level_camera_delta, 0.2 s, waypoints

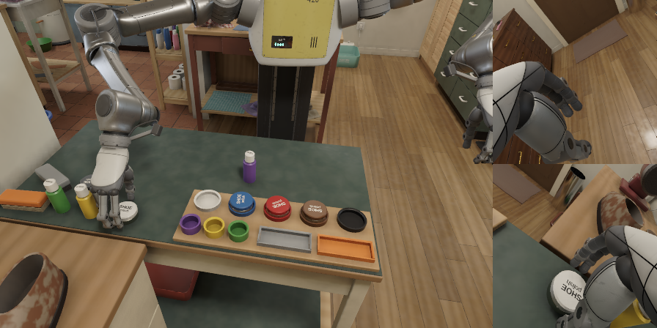R -285 548 509, 0 100 -2, -15 -2 -99, 72, tips 11 7 134, 25 95 135, 7 95 135, -11 44 71. L 553 454 615, 0 100 0, -6 0 100, 42, tips 14 -21 135, 25 -80 135, 7 -80 135, -12 -81 131. Base. Camera 1376, 0 63 78, 100 0 0

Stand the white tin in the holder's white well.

R500500500500500500490t500504500i500495500m500496500r500500501 L500500500500501500499t500500500i500501500m500500500r500499500 B501500500
